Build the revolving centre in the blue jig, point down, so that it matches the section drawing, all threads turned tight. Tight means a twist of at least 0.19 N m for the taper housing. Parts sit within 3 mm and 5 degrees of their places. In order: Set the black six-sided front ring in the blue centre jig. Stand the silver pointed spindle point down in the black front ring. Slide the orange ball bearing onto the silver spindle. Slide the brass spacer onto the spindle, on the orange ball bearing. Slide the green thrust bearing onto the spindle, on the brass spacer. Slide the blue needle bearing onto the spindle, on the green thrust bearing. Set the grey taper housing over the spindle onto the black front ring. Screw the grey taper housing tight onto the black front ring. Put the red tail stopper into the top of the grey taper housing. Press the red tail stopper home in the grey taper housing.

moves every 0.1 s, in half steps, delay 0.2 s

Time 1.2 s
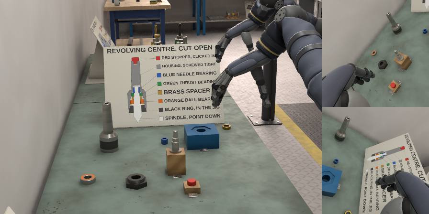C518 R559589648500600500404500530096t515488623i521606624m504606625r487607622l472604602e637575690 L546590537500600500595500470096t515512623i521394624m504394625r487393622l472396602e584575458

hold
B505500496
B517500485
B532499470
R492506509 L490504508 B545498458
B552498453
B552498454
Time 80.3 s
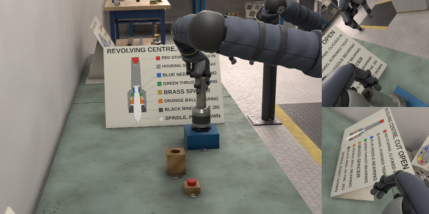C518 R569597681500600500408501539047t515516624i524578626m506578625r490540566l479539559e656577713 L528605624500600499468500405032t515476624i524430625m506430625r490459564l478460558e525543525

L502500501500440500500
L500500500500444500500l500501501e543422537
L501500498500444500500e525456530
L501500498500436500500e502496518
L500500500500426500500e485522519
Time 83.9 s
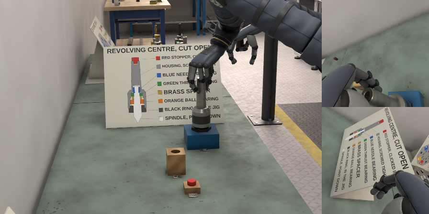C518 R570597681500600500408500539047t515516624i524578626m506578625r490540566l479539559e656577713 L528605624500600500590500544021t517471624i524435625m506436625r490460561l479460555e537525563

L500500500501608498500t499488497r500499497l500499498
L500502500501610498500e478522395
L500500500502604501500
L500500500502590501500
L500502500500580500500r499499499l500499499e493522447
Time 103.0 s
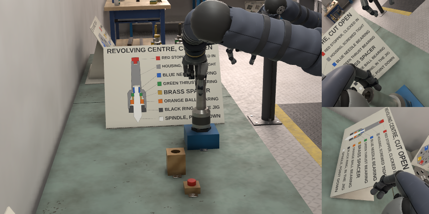C518 R569597681500600500408501539047t515516624i524578626m506578625r490540566l479539559e656577713 L528606624500600500497500400031t515476625i523430626m506430626r490459563l479461558e526539523

L500500500500438500500m501500500l500500501e498502510
L499500502500428500500r500501501e484532513
L497500500500416500500e479544530
L499500502502406501500
L502500501500396500500
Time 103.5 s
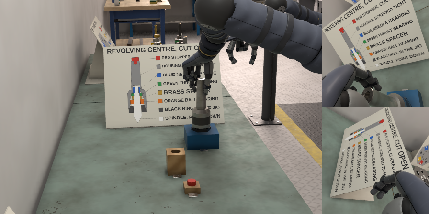C518 R569597681500600500408501539047t515516624i524578626m506578625r490540566l479539559e656577713 L528606624500600500557499418031t515476625i523430626m507430626r490459566l479461560e528533526

L502500501499390502500
L502500501497388500500e519484609
L500500500498388499500e529480608
L500500500498386499500
L501500498497386500500e526510589
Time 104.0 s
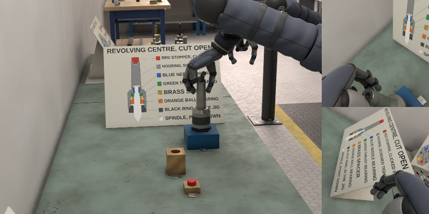C518 R570597681500600500408500539047t515516624i524578626m506578625r490540566l479539559e655577713 L528606624500600501600500502031t515476625i523430626m507430626r490460566l479461560e529533548

L503500500498388499500
L503500500498400499500e525508562
L502502501498422499500e525496544
L500498500498450499500e519492528
L501498498498478499500
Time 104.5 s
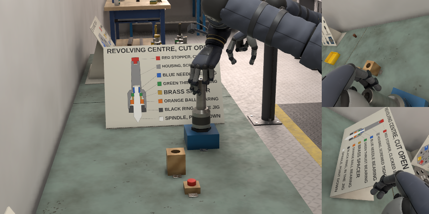C518 R569597681500600500408501539047t515516624i524578626m506578625r490540566l479539559e656577713 L528606624499600500552500585031t515476625i523430626m507430626r490460566l479461560e536534569

hold
hold
hold
Lt500494500i500506500m500506500
L500500500500502500500
L500500500500504500500t500494500i500506500m500506500
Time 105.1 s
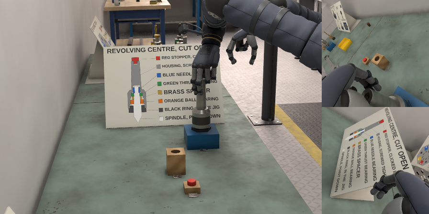C518 R569597681500600500408500539047t515516624i524578626m506578625r490540566l479539559e656577713 L528606624500600499538501592031t515476625i523430626m507430626r490460566l479461560e538533573

L500500500500506500500t500499499i500506499m500501499
L500500500502510501500t500495499i500503499m499503499
L500502500503514500500t500490497i499504498m499505498r500500498l500499498
L500500500501530498500t501486497i499505499m500507498r500500497l501500497
L500500500500548500500t500489497i499505499m500505498l501500497
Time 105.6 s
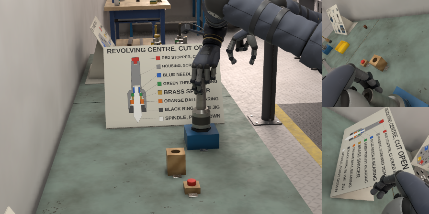C518 R569597681500600500408500539047t515516624i524578626m506578625r490540566l479539559e656577713 L528606624499600500544500590023t515473625i524436626m506435626r490460566l479461560e538533572

L500500500499574502500r500500497l501499497e494476467
L498502499500598500500r500500497l501499497
L498502499500608500500e483476430
L498502499500610500500t500488497m500505498r500500497l500500498
L498502499500610500500t500487497i499506498m500506498l500500498e478492409
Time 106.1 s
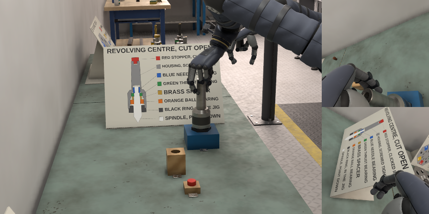C518 R570597681500600500408500539047t515516624i524578626m506578625r490540566l479539559e656577713 L528606624500600500590500544022t516472624i523436626m506435625r490460561l479460555e536529564

L498502499500610500500t499485496r500499497l500500498
L500500497500608500500l500499498e477516396
L498500499501606498500r500499498
L497502498501596498500t499486496i499507498r500499499e489520417
L497502498501584498500e498510440
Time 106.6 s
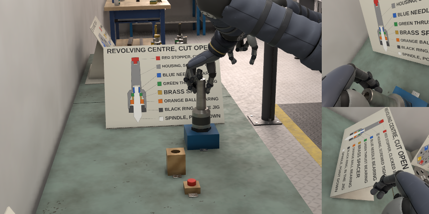C518 R570597681500600500408500539047t515516624i524578626m506578625r490540566l479539559e656577713 L528606624500600499584500445021t516472624i523436625m506435625r490459557l479460552e530528540

L498502499500578500500r499499499l500499499
L497500498501570498500
L496500499501564498500e493524478
L496500499501562498500
L497500500501564498500
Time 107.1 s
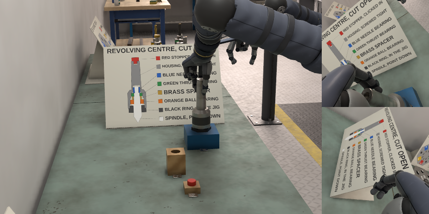C518 R570597681500600500408500539047t515516624i524578626m506578625r490540566l479539559e656577713 L528606624500600500523500403021t516472624i524436625m506435625r490458556l478458551e528533524

L497500500501570498500
L496500499500574500500e482558519
L497500500498582499500
L499500502498596499500t498487497r500499500
L497500500500606497500e492542582
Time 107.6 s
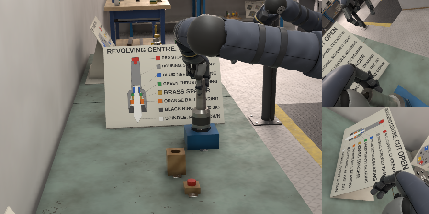C518 R569597681500600500408500539047t515516624i524578626m506578625r490540566l479539559e655577713 L528606624499600500466500406021t516471624i524436625m506435625r490458556l478458551e524547524

L497500500500608497500
L499500502498610499500e509516606
L499502502497610500500
L499500502497596500500e521500595
L500500500498574499500
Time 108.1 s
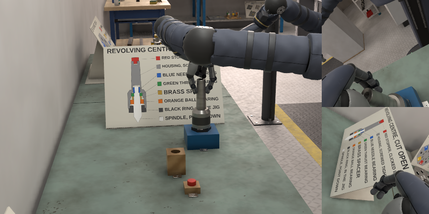C518 R570597681500600500408500539047t515516624i524578626m506578625r490540566l479539559e656577713 L528606624499600501401499485021t516471625i524435626m506435625r490457556l478458551e523557545

L500500500498544499500t497488496m500507497
L500500500497518500500
hold
hold
Lt499488497m500507498
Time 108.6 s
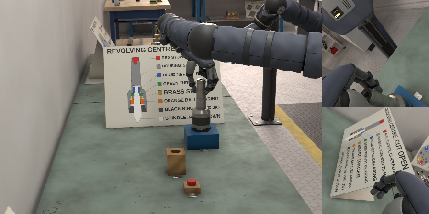C518 R569597681500600500408500539047t515516624i524578626m506578625r490540566l479539559e655577713 L528606624500600501405500531021t514471624i524436625m506435625r490457556l478458551e526557560

Lt500494499i500503499m500503499
L500498503500494500500t500501500i500499500m500499500
L499498502500476500500t500502500i500498500m500498500
L500498500500454500500t500503500i499497500m500497500e489496460
L500500500500426500500t500504500i500497500m500496500
L500500500500404500500t500503500m500498500e482494407
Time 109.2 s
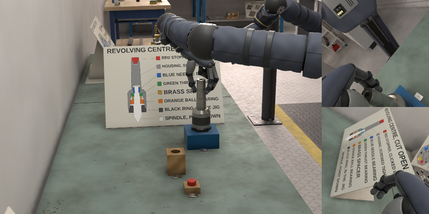C518 R570597681500600500408500539047t515516624i524578626m506578625r490540566l479539559e656577713 L528606624500600500403500523024t514473624i524434626m506433625r490457556l478458551e526557559

L500500497501394498500i500498500
L500498497501392498500r500502504l500501501e493484395
L501498498502392501500r500501504l501502505
L503498500502394501500t501500500r500502507l500502504e509456416
L503500500503406500500l501501506e515442440
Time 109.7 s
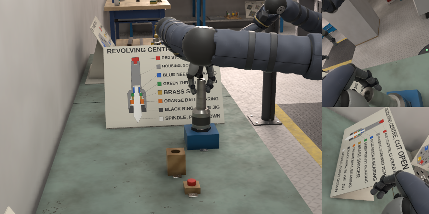C518 R569597681500600500408501539047t515516624i524578626m506578625r490540566l479539559e656577713 L528606624500600499419499441031t514476624i524430626m506430625r490458557l478459551e522555537

L500500500503418500500r500501505e521428463
L500500500503426500500r500500502l501500504
L500498500500432500500r500500502l500500502
L502498501500436500500e531418519
L503500500500440500500e526438523
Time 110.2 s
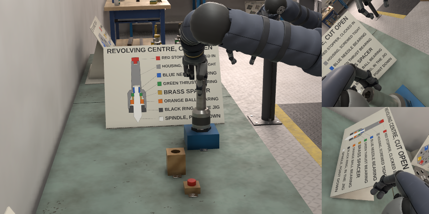C518 R570597681500600500408501539047t515516624i524578626m506578625r490540566l479539559e656577713 L528606624500600500491500400031t515476624i524430626m506430625r490460565l479461558e526539523

L503500500498436499500e507482517
L500500500500428500500e489520516
L497500500502422501500e483530525
L497500500500412500500
L499500502500400500500
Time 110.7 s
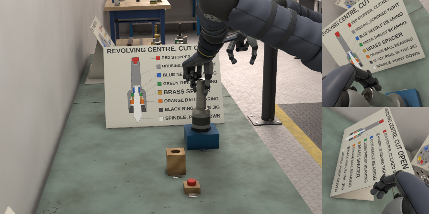C518 R570597681500600500408500539047t515516624i524578626m506578625r490540566l479539559e655577713 L528606624500600499550499413031t515476624i524430626m506430625r490460566l478461559e530529527

L502500504499394502500e516478599
L502500501497392500500
L500500500498390499500e524492602
L501502498498390499500
L501500498498392499500
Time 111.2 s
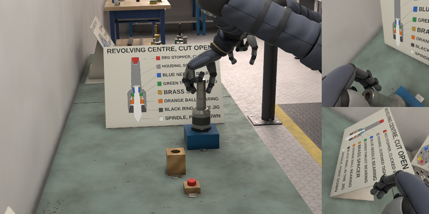C518 R570597681500600500408500539047t515516624i524578626m506578625r490540566l479539559e655577713 L528606624500600501597500477031t515476624i524430626m506430625r490460566l478461559e532528548

L503500500498392499500e525514576
L503502500498390499500
L502500501498392499500e517526553
L500500500498410499500
L500500500500432500500e513506526
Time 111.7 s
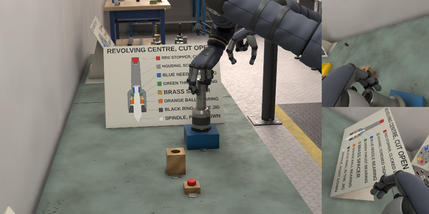C518 R569597681500600500408501539047t515516624i524578626m506578625r490540566l479539559e655577713 L528606624499600501570500571031t515476624i524430626m506430625r490460566l478461559e537531569

L501502498501460498500
hold
L501500498500498500500
hold
Lt500498500i500503500m500502500
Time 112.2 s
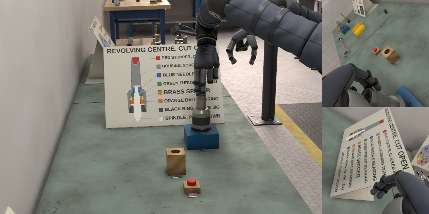C518 R570597681500600500408500539047t515516624i524578626m506578625r490540566l479539559e655577713 L528606624500600500514500599031t515476624i524430626m506430625r490460566l478461559e540534575

Lt500495500i500506500m500505500
L500500500500502500500t500495500i500506500m500505500
L500500500500504500500t500495500i500506500m500505500
L500500500500506500500t500501500i500502500
L500500500500508500500t500495499i500503499m500502499e504492501
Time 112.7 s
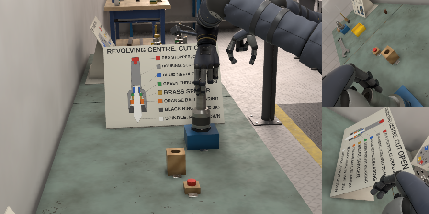C518 R570597681500600500408501539047t515516624i524578626m506578625r490540566l479539559e655577713 L528606624500600500514500599024t515474625i524435626m506435626r490460566l478461559e540534575

L500500500500510500500t501490497i499505498m500504498r500500497l501500498
L502500501500524500500t501485496i499507498m500505497
L500500500500542500500r500500497l501500497
L498500499500570500500i499508498m500506498r500500497
L498500499500596500500l501500498e496466461
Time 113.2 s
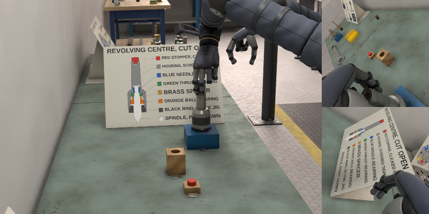C518 R570597681500600500408501539047t515516624i524578626m506578625r490540566l479539559e656577713 L528606624500600500530500596021t516472624i524436626m506436625r490460563l479461557e540532575

L498500499500610500500t499487497i499507498r500500497l500500498
L498502499500612500500e471490426
L498502499500614500500r500499497l500500498
L498500499500614500500
L498500499500614500500r500499498l500499498e473504398
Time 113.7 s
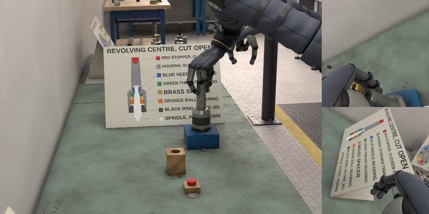C518 R570597681500600499408500539047t515516624i524578626m506578625r490540566l479539559e656577713 L528606624500600500595500532021t516472624i524437626m506436625r490460560l479461554e537526562

L498502499501614498500
L498500499501608498500r500499498e480520396
L498500499500600500500l500499499
L498500499502590501500e492522431
L498500499503578500500r500499499l500499499
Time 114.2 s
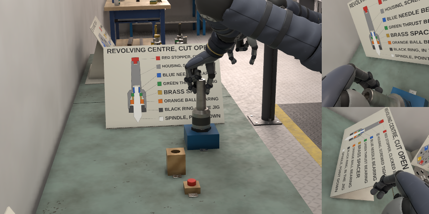C518 R569597681500600500408500539047t515516624i524578626m506578625r490540566l479539559e656577713 L528606624500600499575499434021t516472624i524437626m506436625r490459557l478460552e530529536

L497500498501568498500
L496500499501564498500
L497500500501566498500e482560480
L497500500500568497500e475592487
L497500500500568497500e476604500
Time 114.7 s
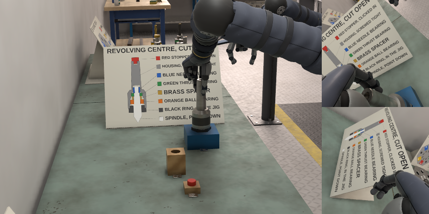C518 R570597681500600500408500539047t515516624i524578626m506578625r490540566l479539559e656577713 L528606624499600500520500402021t516472624i524436626m506436625r490458556l478458551e528536523

L497500500500576497500e481606521
L497500500498590499500e486592544
L497500500500594497500t497488497r499499500
L497500500500578497500
L500500500501552498500
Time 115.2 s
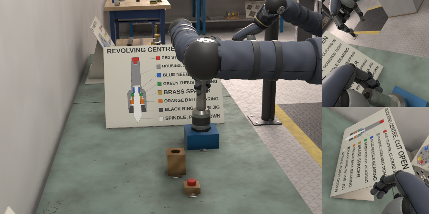C518 R570597681500600500408500539047t515516624i524578626m506578625r490540566l479539559e655578713 L528606624499600500443499418021t516472624i524436626m506436625r490458556l478458551e522561526

L500500500500524497500
L500500500498508499500
hold
hold
L500500500498504499500t497485495i498510497m500507497
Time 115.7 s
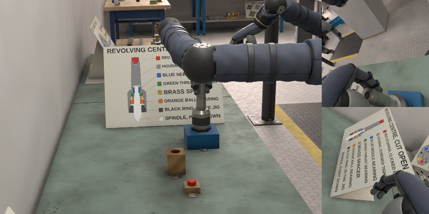C518 R569597681500600500408500539047t515516624i524578626m506578625r490540566l479539559e655578713 L528606624500600501420500440021t517472625i524436626m506436625r490457556l478458551e522565535

L500500500498510499500t498475491i498515495m500512495
L500500500500526500500t499470488i497517494m500514494
L500500500500544500500
L500500500500552500500t498471488e505496549
L500500500500552500500i498518494
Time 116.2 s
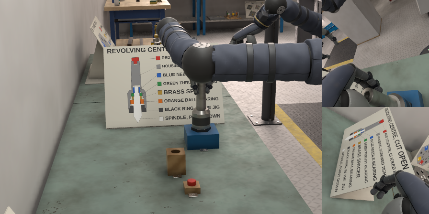C518 R569597681500600500408500539047t515516624i524578626m506578625r490540566l479539559e655578713 L528607624500600500412500452020t517471624i524436626m506436625r490457556l478458551e522566538

L501500498500550500500
L501500498500546500500t494472488
L500500497499536502500
L501500496499524502500t491472488
L501500496499514502500
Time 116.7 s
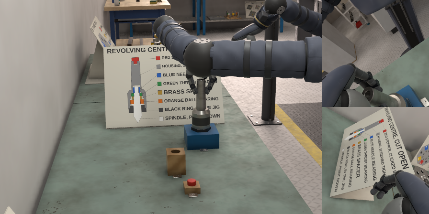C518 R569597681500600500408501539047t515516624i524578626m506578625r490540566l479539559e656577713 L528607624500600501400500494019t521470624i524435626m506437625r490457556l478458551e523565551

L501500496500510500500
L500500497t490471488
L500500500500506500500
hold
Lt491472488i497515494
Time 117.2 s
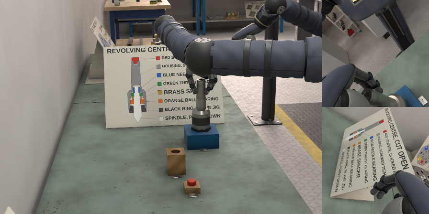C518 R569597681500600500408500539047t515516624i524578626m506578625r490540566l479539559e655577713 L528607624500600501400500504019t519470624i524437626m506436625r490457556l478458551e524565554

hold
hold
L499500502499498502500t494485495i499508497m500507497
L499498502499492502500t501500500i501500500m500501500e497492493
L499498502500472500500t500502500i500499500m500499500e494494474
L499498502500448500500t500503500i500497500m500498500
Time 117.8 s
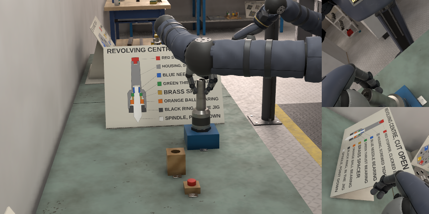C518 R570597681500600500408500539047t515516624i524578626m506578625r490540566l479539559e655577713 L528607624500600500400500503019t519471624i524437625m506436625r490457556l478458551e524565555

L500498500500422500500t499503500i499497500m500497500
L498500499500404500500t499504500i499494500m500495500r500501502l500501501e489498404
L500500497502396501500t498503500m500497500r500500504l501503503
L501498498503394500500t497501500i499497500r500501504l500501504
L503498500503400500500r501503504l501501503e505470423
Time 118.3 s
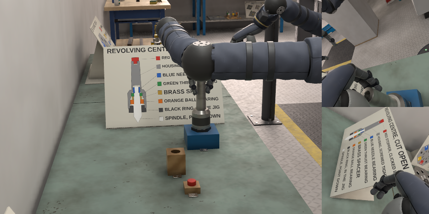C518 R569597681500600499408501539047t515516624i524578626m506578625r490540566l479539559e656577713 L528607624499600499413499451028t519475624i524432626m506432626r490457556l478459551e522565540

L502498501501406498500t498500500i500501500m501500500r500502504e508452440
L502498501503418500500r500502504l500499503
L502500501503436500500r500500502l500500503
L500500500500458500500r500500502l500500503e505474493
L498498499500482500500r500500502
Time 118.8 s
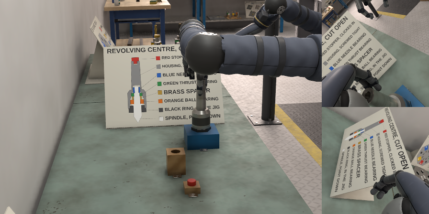C518 R570597681500600500408501539047t515516624i524578626m506578625r490540566l479539559e656577713 L528606624500600500490500401031t516476624i524430626m507430625r490460564l478460556e523556521

hold
Ll501500501
Li500502500m500501500
L501502498500502500500t500496500i500506500m500506500
L500504500500504500500i500506500
L500502500500504500500t500496500i500507500m500506500
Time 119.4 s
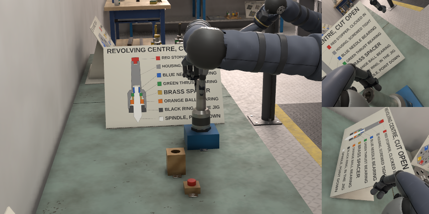C518 R569597681500600500408500539047t515516624i524578626m506578625r490540566l479539559e656577713 L528606624500600500503500400031t515476624i524430626m507430625r490460566l479461559e524553520

L500500500500504500500t499500500i500502499m500501499
Lt500488497i499507497m499506497r500499499l500500499
Lt502476492i498512495m499511495r500500497l500500497
L501500498500512500500t503469488i497516494m499514494
L501500498500528500500r500500497
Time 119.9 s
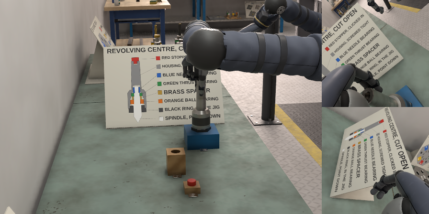C518 R569597681500600500408501539047t515516624i524578626m506578625r490540566l479539559e656577713 L528607624500600500500500400023t515474624i524435625m506436625r490460566l479460559e523554520

L500500500500538500500i497516495r500500497l501499498
L500500500500542500500i498517495l501499498
L503500500500542500500r500500497l501499498
L503498500500540500500t497473490i498518494r500500497l500500498
L504498498500534500500e497508518
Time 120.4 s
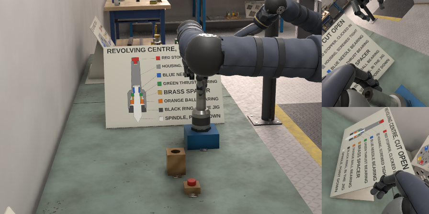C518 R569597681500600500408501539047t515516624i524578626m506578625r490540566l479539559e656577713 L528607624500600500475500403019t519471624i523435625m505438624r490460561l479460555e523558522

L506500499500528500500t493473489r500499497l500500498
L506500499498520499500
L504498498498514499500t489473489m501509496l500499498
hold
L505500496499506502500t487473489i498519493r499498499
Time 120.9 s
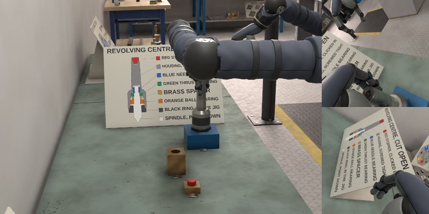C518 R569597681500600500408501539047t515516624i524578626m506578625r490540566l479539559e655577713 L527607624500600501449501414018t524470623i524435626m505440624r490460557l479459552e522561526

L505500496499506502500
L505500496498506499500t485473489
L505500496498506499500
Lt483473488m501508496
hold
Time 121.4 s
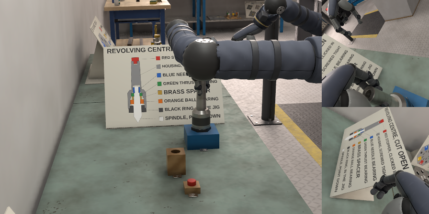C518 R569597681500600500408501539047t515516624i524578626m506578625r490540566l479539559e656577713 L527607624500600501446500416018t525470623i524435626m505440624r490458556l478458551e522561527

hold
L505498496t491480493i498513496m501506497
Lt496494499i500504499m500502499
L505496496t500501500i500499500m500499500
L507490497t500502500i500498500m500498500
L504472498t500503500i500497500m500497500
L502450497t499504500i500496500m500495500
L498426489t495512501i500489500m501485500r500502503l501502503e503462495
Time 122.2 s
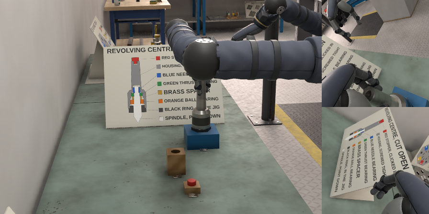C518 R569597681500600500408501539047t515516624i524578626m506578625r490540566l479539559e655577713 L528606624500600500444500417022t524472624i524433626m504438625r490458556l478458551e522561527

L498416479t493512501i499490500m502481500r500502506l501502506e506456485
L495442465500490500500t493509500m501488500r500502505l500501504
L495480455500478500500m501497500l500501502
L490512444500468500500t497502500r500500502l500500502
L488528433498464499500
